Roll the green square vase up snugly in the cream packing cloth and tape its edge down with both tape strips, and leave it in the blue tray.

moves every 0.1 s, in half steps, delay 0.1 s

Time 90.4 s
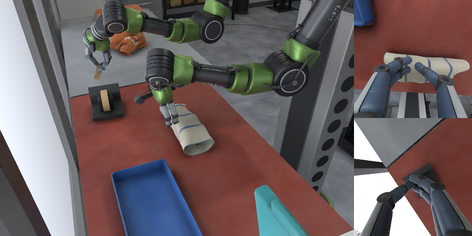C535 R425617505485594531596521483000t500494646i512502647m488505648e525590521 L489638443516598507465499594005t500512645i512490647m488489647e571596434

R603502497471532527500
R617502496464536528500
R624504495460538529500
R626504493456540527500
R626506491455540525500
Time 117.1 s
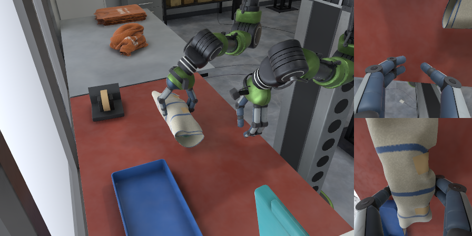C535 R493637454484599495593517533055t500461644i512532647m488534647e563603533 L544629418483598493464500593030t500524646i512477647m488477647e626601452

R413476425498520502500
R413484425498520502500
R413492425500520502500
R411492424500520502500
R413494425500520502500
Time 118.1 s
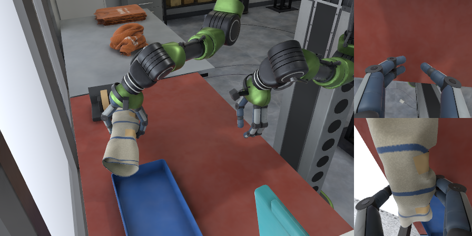C535 R456632423483599499598517506055t500461644i512532647m488534647e534582494 L544629418484598494464500593030t500524646i512477647m488477647e627601453

hold
hold
hold
hold
B500500501
B501501503
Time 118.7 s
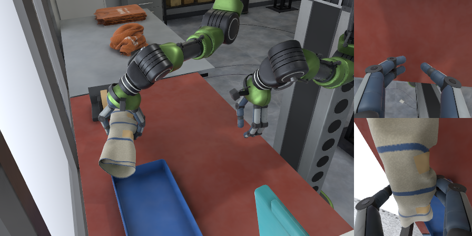C535 R455632422483599499598517505055t500461644i512532647m488534647e533581493 L544629418484598494464500593030t500524646i512477647m488477647e627601453

B501502505
B502502506
B502503508
B503503511
B504504512
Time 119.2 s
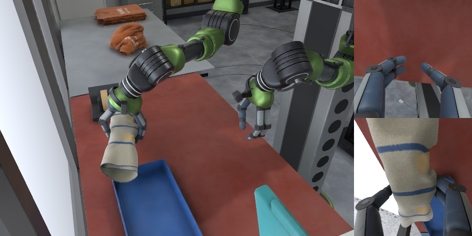C535 R457632417483599498598517507054t500461644i512532647m488534647e533581491 L545629415484598493462500592030t500524646i512477647m488477647e627601452

B504504513
B504505515
B504505516
B504505516
B504505517
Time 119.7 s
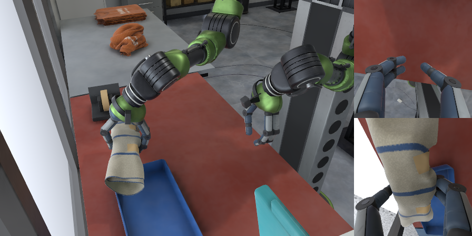C535 R461632405483599498598517513054t500461644i512532647m488534647e532581484 L549629409484598492457500590030t500524646i512477647m488477647e628601450

B505505517
B505505517
B505506516
B504506516
B504505515
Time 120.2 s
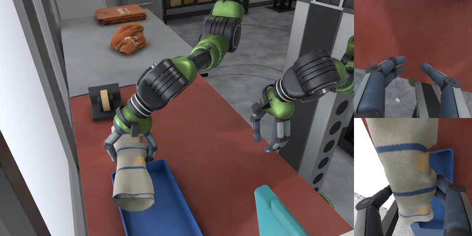C535 R465632392483599496597517519054t500461644i512532647m488534647e532581475 L553629401485598491451500587030t500524646i512477647m488477647e630601448

B504504514
B503504513
B503503511
B503503509
B502502507
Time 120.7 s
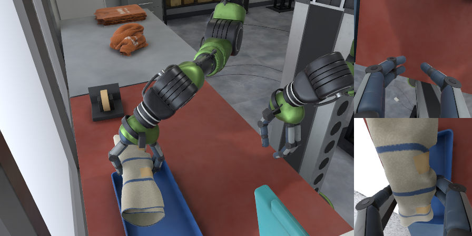C535 R470632383483598496596517524054t500461644i512532647m488534647e533581469 L557629396485598491447500585030t500524646i512477647m488477647e632601446

B501502505
B501501504
hold
B501501502
B501502505
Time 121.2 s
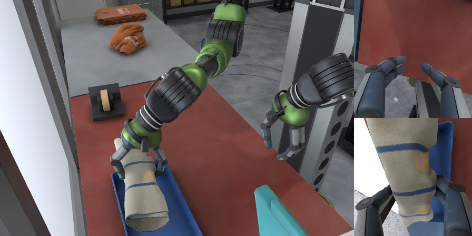C535 R472632380483598495595517525054t500461644i512532647m488534647e533581466 L559629394485598490446500584030t500524646i512477647m488477647e632601446

B502503509
B503503512
B504504514
B504505515
B505505515
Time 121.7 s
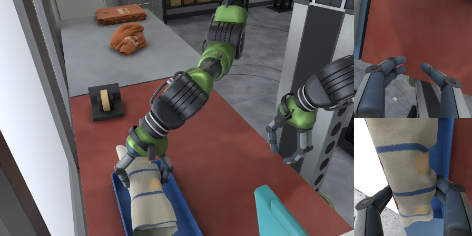C535 R476632372484599495594517529054t500461644i512532647m488534647e533581462 L562629390486598490442500582030t500524646i512477647m488477647e634601445

B504505514
B503504513
B503503510
B502502506
hold
